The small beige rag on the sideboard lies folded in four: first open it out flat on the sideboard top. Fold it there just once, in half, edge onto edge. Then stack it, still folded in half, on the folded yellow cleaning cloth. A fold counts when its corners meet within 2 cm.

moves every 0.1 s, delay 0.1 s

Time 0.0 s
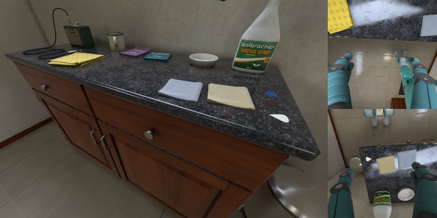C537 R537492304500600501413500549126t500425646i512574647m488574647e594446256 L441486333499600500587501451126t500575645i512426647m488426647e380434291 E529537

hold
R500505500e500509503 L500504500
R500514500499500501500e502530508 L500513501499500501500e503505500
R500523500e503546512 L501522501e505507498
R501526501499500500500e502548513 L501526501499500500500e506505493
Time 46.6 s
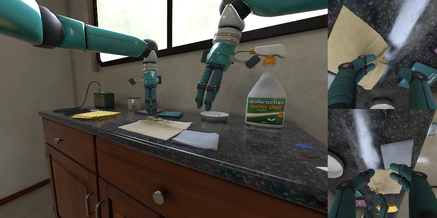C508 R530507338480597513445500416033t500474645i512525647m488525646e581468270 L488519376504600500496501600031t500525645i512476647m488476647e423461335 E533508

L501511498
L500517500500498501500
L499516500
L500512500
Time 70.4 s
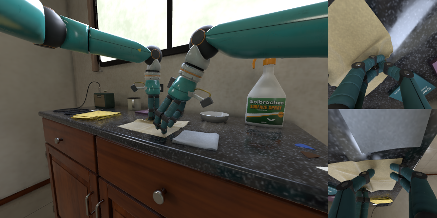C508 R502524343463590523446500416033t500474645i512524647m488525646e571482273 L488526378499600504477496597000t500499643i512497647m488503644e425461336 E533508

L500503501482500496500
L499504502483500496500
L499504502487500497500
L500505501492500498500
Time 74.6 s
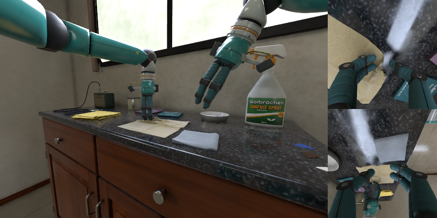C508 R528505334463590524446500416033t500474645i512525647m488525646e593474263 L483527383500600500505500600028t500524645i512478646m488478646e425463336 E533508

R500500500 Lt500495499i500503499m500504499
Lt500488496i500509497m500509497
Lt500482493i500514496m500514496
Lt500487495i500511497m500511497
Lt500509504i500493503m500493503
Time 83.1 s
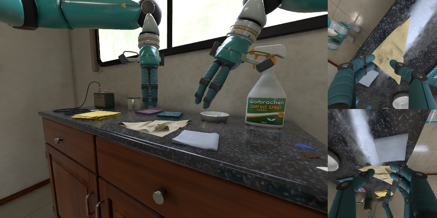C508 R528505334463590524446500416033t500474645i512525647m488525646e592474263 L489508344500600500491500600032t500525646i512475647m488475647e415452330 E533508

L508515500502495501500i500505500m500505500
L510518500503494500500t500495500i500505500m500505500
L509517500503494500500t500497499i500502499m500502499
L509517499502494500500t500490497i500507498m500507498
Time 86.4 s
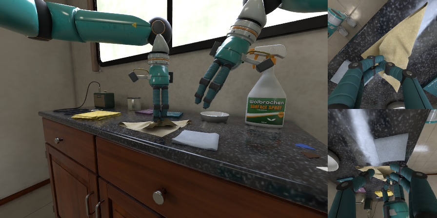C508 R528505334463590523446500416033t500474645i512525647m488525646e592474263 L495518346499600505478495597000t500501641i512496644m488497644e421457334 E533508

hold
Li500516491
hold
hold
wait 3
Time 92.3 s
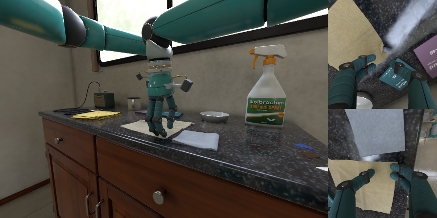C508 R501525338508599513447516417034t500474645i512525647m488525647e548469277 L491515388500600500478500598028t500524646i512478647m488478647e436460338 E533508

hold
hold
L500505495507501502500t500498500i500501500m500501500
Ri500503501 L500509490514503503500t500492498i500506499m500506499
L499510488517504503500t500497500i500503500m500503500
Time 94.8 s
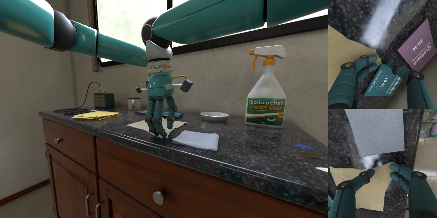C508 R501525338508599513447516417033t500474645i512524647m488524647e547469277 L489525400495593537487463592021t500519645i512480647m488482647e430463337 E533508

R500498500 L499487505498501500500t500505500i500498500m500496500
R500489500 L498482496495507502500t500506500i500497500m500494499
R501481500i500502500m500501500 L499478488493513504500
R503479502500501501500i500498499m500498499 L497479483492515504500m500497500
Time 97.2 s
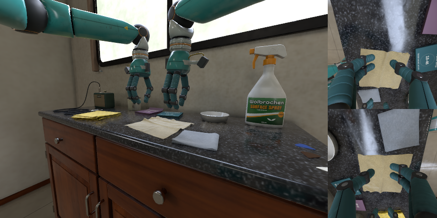C508 R511508350498599511441508419033t500474645i512525647m488525647e542461276 L477508374500600500559500581033t500525645i512475647m488475647e417454331 E533508

R499523502495506505500 L511526502499506501500
R499523501496505504500e471508496 L509525502500505501500
R500524500e486511499 L505525500
R500521500 L501522500
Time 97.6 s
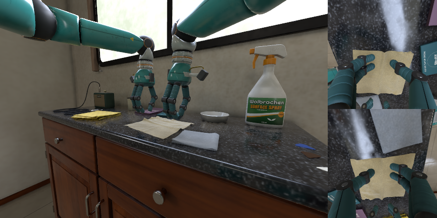C508 R510518350492600505435498424033t500474645i512525647m488525647e533465275 L481519375499600499565502576033t500525645i512475647m488475647e421458334 E533508

R500516500e498509501 L500517500
R500511500e490505498 L500511500
R499509499e490504498 L500508499
R500506500500500499500e495503499 L500506500
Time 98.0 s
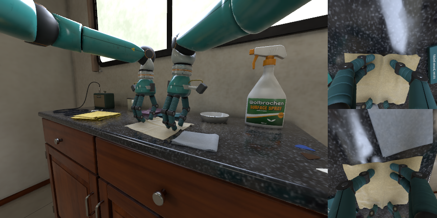C508 R510526350491600504435498424033t500474645i512525647m488525647e531469274 L482527375499600499565502576033t500525645i512475647m488475647e421460334 E533508

Re498502500 L500504500
L500504500499500500500
hold
hold
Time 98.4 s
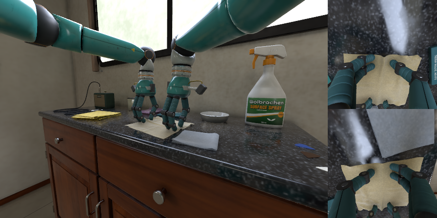C508 R510526350492600504435498424033t500474645i512524646m488525647e530469275 L482527375499600499565501576032t500525645i512475647m488476647e421461334 E533508

R501504501t500501500
R501504501499500501500t500503500i500498501m500497500 Lt500498500i500503500m500503500
Rt500509498i500494499m500493499e500500500 Lt500492498i500506498m500506498
Rt500519494i500486496m500486496 Lt500484495i500513496m500513496
R500504500t500522491i500482494m500482494 Lt500480492i500516495m500516495
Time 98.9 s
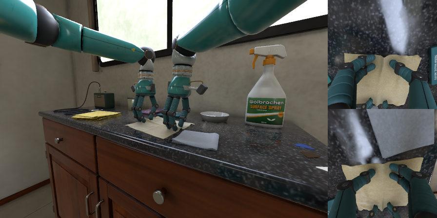C508 R510525350491600504435497424028t500477645i512523646m488522646e530468275 L482526375499600499565501576028t500523645i512478646m488478646e421461334 E533508

Rt500513495i500488497m500489496 Lt500488496i500510498m500511498
Rt500502501i500497501m500497500 Lt500498500i500503500m500503500
Rt500495504i500502503m500502502 Lt500504504i500499502m500499502
Rt500495504i500503503 Lt500505504i500498502m500497502
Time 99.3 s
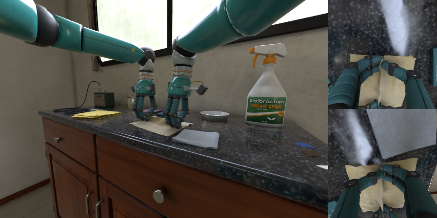C508 R510526350491600503435497424000t500495639i512508642m488508642e530468275 L482527375499600499565502576000t500506639i512491643m488491643e421461334 E533508

Rt500493503i500506503m500505502 Lt500507503i500495502m500495502
Rt500490503i500510503m500508503 Lt500509503i500492503m500492503
Rt500490503i500511503m500509503 Lt500510503i500492502m500491502
Rt500490503i500511503 Lt500509503i500492502m500492502
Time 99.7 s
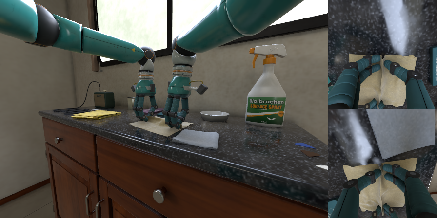C508 R510526350491600504435497424006t500488643i512510644m488513645e530468275 L482526375499600499565502576008t500513643i512487645m488488645e421461334 E533508

Rt500491503i500509503 Lt500507503i500493502m500493502
R500503501500500500500t500499501i500502501m500497499 Lt500500501i500500501m500501501
Rt500507498i500495499m500492498 Lt500491497i500508498m500508498
Rt500514495i500489497m500487496 Lt500484493i500514495m500514495
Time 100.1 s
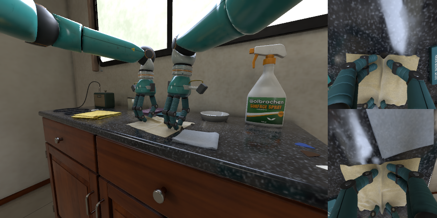C508 R510525350492600504435497424018t500482645i512517646m488518647e530468275 L482526375499600499565501576019t500518645i512481646m488481647e421460334 E533508

Rt500515493i500488496m500488495 Lt500484493i500514495m500514495
Rt500517492i500486495m500486494 Lt500485493i500513495m500514495
Rt500510496i500491497m500491497 Lt500490496i500509497m500509497
Rt500511495i500491497m500490496 Lt500488494i500511496m500510496
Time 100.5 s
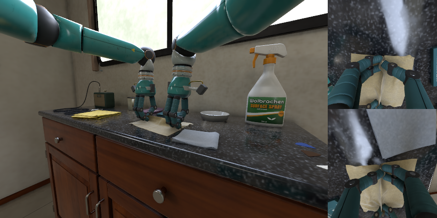C508 R510526350491600504435497424000t500495640i512507642m488507643e530468275 L482527375499600499565502576000t500505640i512493643m488494643e421461334 E533508

Rt500514493i500488496m500487495 Lt500486493i500513495m500512495
Rt500515492i500487495m500486494 Lt500485492i500514494m500513494
Rt500516491i500486494m500485493 Lt500484491i500514494m500514494
Rt500517491m500485493 Lt500483490i500515493m500515493
Rt500517490i500486493
R500500501i500485493m500484492e503500499 L500500500
R500495502502500499500t500517490e519507505 L500495500501500499500
R500489501504501497500e536510506 L500488501i500515493
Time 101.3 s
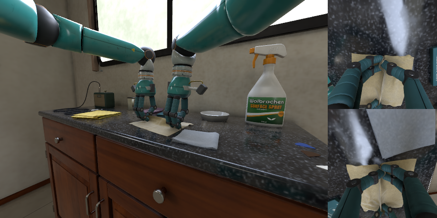C508 R510526350492600504435497424000t500496641i512506643m488506644e530468275 L482527375499600499565502576000t500505641i512494644m488494644e421461334 E533508

R499481501507501495500 L500478505502500498500
R498471507510500494500 L499469510503500498500
R498466515512500495500 L497465516503500497500t500482490
R498466520513500497500 L498466520504500496500
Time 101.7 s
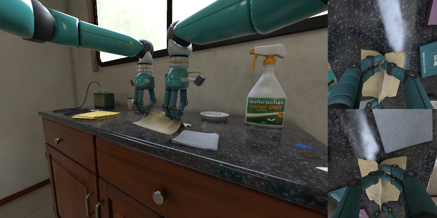C508 R510518352499599515435510425000t500496641i512506644m488506644e541470276 L481518377501600502565498576000t500505641i512494644m488494644e420458333 E533508

R498473520513500498500 L498474520504500497500i500516493m500515493
R498482517511500499500 L498482518504500497500i500516492m500516492
R499490513508500499500 L499490513503500498500t500482489
R499494509506500499500 L499495509502500499500i500517492
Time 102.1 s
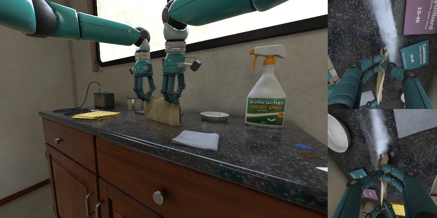C508 R509506360502595532435526428000t500496641i512506644m488506644e541464276 L481507386507600507565490575000t500504642i512494644m488494644e420455333 E533508

R499498504 L500498504
hold
L500500500
Lt500481489m500516492
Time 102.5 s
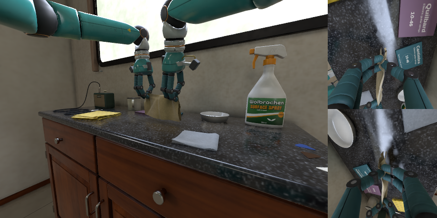C508 R509504363503593537436530430000t500496641i512506644m488506644e541464276 L480505388508599509565488575000t500504642i512494645m488494644e421455333 E533508

hold
hold
hold
Li500517491m500517491
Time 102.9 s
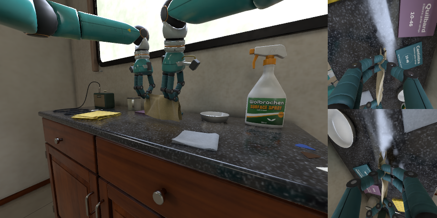C508 R509504363503593537436530430000t500496641i512506644m488506644e541464276 L480505388508599509565488575000t500504642i512494645m488494645e421455333 E533508

hold
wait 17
R501505501500501499500 L501505501502500498500
R501510501500501497500 L501510501503500497500
R499515500500501495500 L498514499504500496500
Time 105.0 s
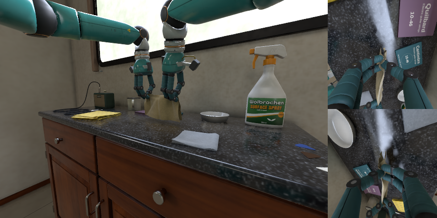C508 R509505363504593537435531430000t500496641i512506644m488506644e540464276 L481506388509599510565487575000t500504642i512494645m488494645e420456333 E533508

R496517497500501494500 L496517496505500496500
R491519491498501494500 L491519491506500495500
R486520485497502493500 L486520485507500494500
R483520481496502492500 L483520481507500494500
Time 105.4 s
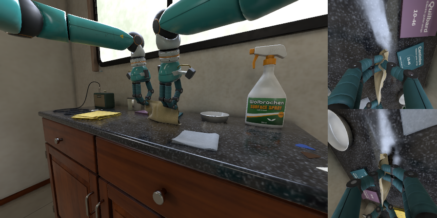C508 R508512361512593536437535431000t500496641i512506644m488506644e536468276 L479513386515597517564477574000t500504642i512494645m488494644e412457329 E533508

R482519480496501491500 L482519480507500494500
R483517481497501492500 L483518481506500494500
R484516482499501494500 L484516482505500495500
R487513485501501496500 L487513485504500496500
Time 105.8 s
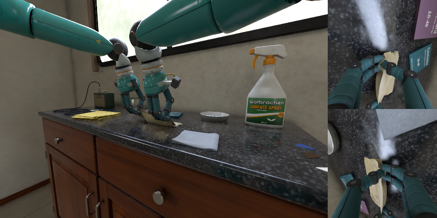C508 R500521353524592531440539430000t500496641i512506644m488506644e529472274 L472522378523593528561464571000t500504642i512494645m488494644e399454319 E533508

R491509490502501497500 L491509489503500497500
R496505495502500498500 L496505494
R499502498
L500500501
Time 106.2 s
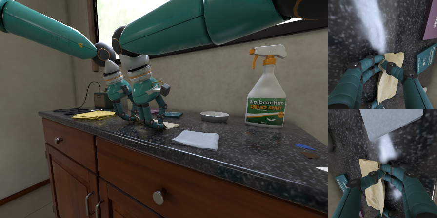C508 R496525349529590533442544432000t500496641i512506644m488506644e529475274 L468526373528591532559458569000t500504642i512494645m488494644e393451314 E533508

hold
L500500500
hold
Rt500514492i500488495m500487494 Lt500485491i500514493m500513493
Rt500500499i500500499m500499499 Lt500499498i500501498m500501498
Rt500485503i500513502m500512502 Lt500515502i500488501m500487501
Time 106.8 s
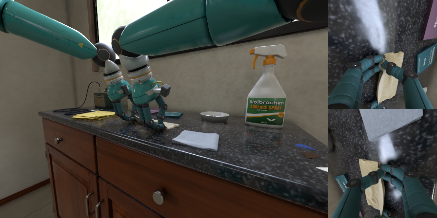C508 R496525348529590533442544432000t500496641i512506644m488506644e530475274 L468526373527591532559458569000t500504642i512494645m488494645e393451314 E533508

Rt500481504i500517503m500516502 Lt500519504i500484502m500484502
Rt500482504i500516503m500515502 Lt500518504i500484503m500484503
Rt500491502i500508501 Lt500509502i500492501m500492501
Rt500497500i500506501m500507501 Li500495501
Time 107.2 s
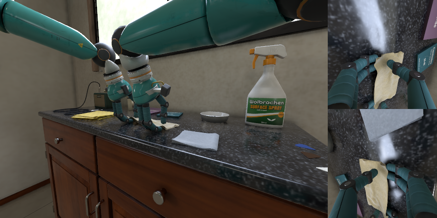C508 R497525349529590533442544432022t500479645i512518646m488518646e530475274 L468525373528591532559458569023t500521645i512481646m488481646e393451314 E533508

Ri500506501m500506501 L499501500500500500500t500501500m500496501
R497501498m500506502 L498500498t500499500i500495501
R495499495i500507501m500507501 L496498496t500499500m500496501
R494493493497500502500i500506502m500507502 L494493494497500502500
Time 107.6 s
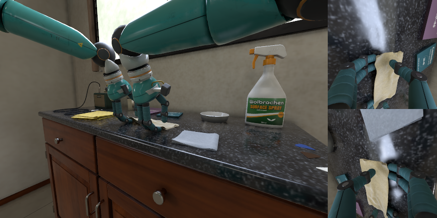C508 R496524348529590533442544432027t500476645i512521646m488520646e530475274 L468525373528591532559458569028t500524646i512479646m488479646e393451313 E533508

R494485493493500506500i500505501 L493485493493500506500m500498501
R496479495490500509500i500499500m500499500 L496478495490500509500i500501500m500501500
R498476497489500511500i500497499m500497499 L499476498487500511500
R501479500491499513500m500496499 L502479501486500512500
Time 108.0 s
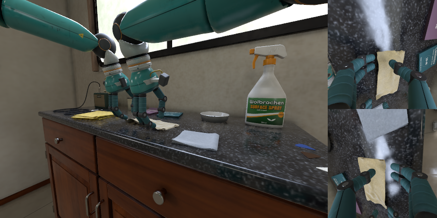C508 R494519345522594525438533428033t500476645i512526647m488526647e529471274 L465519370520595524562469572030t500523646i512476647m488476647e394451314 E533508

R503484503493499515500i500498500 L504484503486500512500i500501500
R504491504496500511500 L504490503489500509500
R501496502498500505500
hold
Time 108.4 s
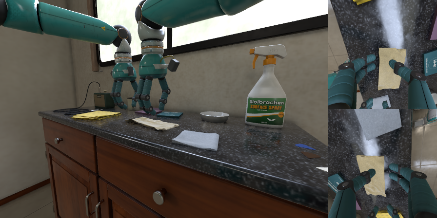C508 R494512346503599514435513425030t500476645i512523647m488523647e531466274 L466512371504600505565494576029t500523646i512477647m488477647e403454323 E533508

hold
L500501500
R501501500
hold
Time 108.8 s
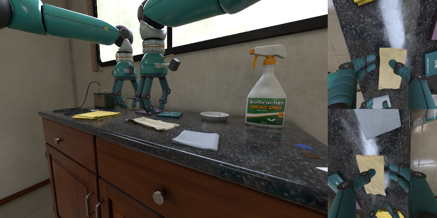C508 R494511346502599514435512425030t500476645i512523647m488523646e530466274 L466512371504600504565495576029t500523646i512477647m488477647e404454324 E533508

hold
hold
R510490492500502501500t500495500i500505500m500505500 L505500497499494500500t500503500i500498500m500498500
R520480483500504501500 L511499495499487500500e507497504
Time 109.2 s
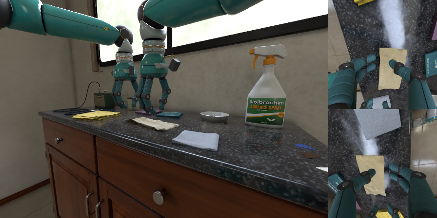C508 R494511345502599514435512425030t500476645i512523647m488523646e531466275 L466512371504600504564495577029t500523646i512477647m488477647e404454324 E533508

R528478478500505502500 L517499494499484500500
R529480476500506502500e550501501 L517499493499483500500
R529482474500506502500e552491497 L515499493499482500500
R530483473499505502500e550485493 L515499493499482500500
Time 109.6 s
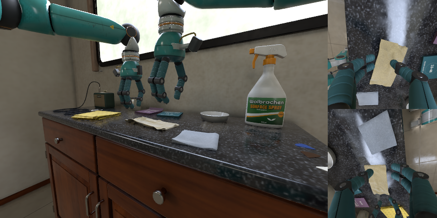C508 R506501336501599515428511431039t500471645i512528647m488528647e552468276 L472512368503600503543496590034t500526646i512475647m488475647e407454326 E533508

R531485473499505502500e547479490 L516499493499483500500
R531487472499506502500e547473485 L516500493499483499500
R532489471499506502500e545476482 L515500493499482499500
R532489471499506502500e541486481 L516500493499483500500
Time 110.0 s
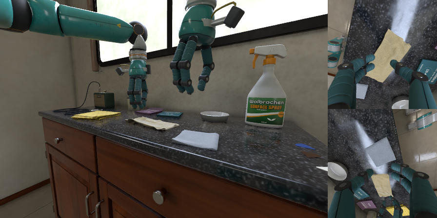C508 R519495324499599516423509437040t500471645i512528647m488528647e574460272 L479511365503600503518497598034t500526646i512475647m488475647e411454328 E533508

R532491472499506502500 L516502493499483500500
R532492472499505502500e536491478 L516502494499482500500
R531492472499505502500e536487474 L515501494499482500500
R531492471499505502500 L515501493499483500500
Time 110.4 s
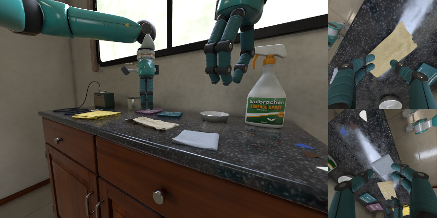C508 R533492311497599516418507444040t500471645i512528647m488528647e591455263 L486512362502600502491498600034t500526646i512475647m488475647e416455331 E533508

R531494471499506502500 L515502493499483500500
R532495472499506502500 L516504493499483500500
R532496472499505502500 L515504493500483500500
R530496472499505502500 L515504493500483500500
